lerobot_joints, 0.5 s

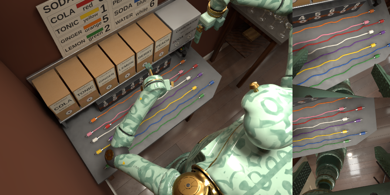R joints 126 43 -111 92 -103 114 -172, 464 -252 458, 0 0 -100, 0 -100 0, 110. L joints 59 24 -55 114 91 -109 76, 448 18 306, 31 -40 -86, -54 -82 18, 110. Torso joints 479. Base. Camera 105 371 1212, 33 -27 -90, -61 -79 2
{"right_j1.pos": 126.3, "right_j2.pos": 43.5, "right_j3.pos": -110.6, "right_j4.pos": 92.4, "right_j5.pos": -103.2, "right_j6.pos": 113.8, "right_j7.pos": -172.4, "right_grip.pos": 100, "left_j1.pos": 58.7, "left_j2.pos": 23.6, "left_j3.pos": -55.4, "left_j4.pos": 113.6, "left_j5.pos": 90.9, "left_j6.pos": -109.0, "left_j7.pos": 76.2, "left_grip.pos": 100, "t1.pos": 478.7, "forward.pos": 0.0, "left.pos": 0.0, "turn_left.pos": 0.0}

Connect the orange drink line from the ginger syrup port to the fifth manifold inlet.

{"right_j1.pos": 126.4, "right_j2.pos": 43.4, "right_j3.pos": -110.6, "right_j4.pos": 92.4, "right_j5.pos": -103.3, "right_j6.pos": 113.9, "right_j7.pos": -172.4, "right_grip.pos": 100, "left_j1.pos": 31.0, "left_j2.pos": 21.7, "left_j3.pos": -35.7, "left_j4.pos": 122.0, "left_j5.pos": 63.9, "left_j6.pos": -107.2, "left_j7.pos": 70.0, "left_grip.pos": 100, "t1.pos": 478.2, "forward.pos": 0.0, "left.pos": 0.0, "turn_left.pos": 0.0}
